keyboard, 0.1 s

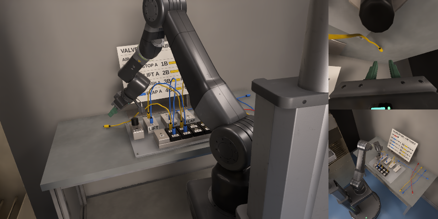R -273 428 1041, -67 68 30, -41 0 -91, 32. Base. Camera 523, -3 38 92, 100 7 0

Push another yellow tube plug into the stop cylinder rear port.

> a4 f3 w3 z4
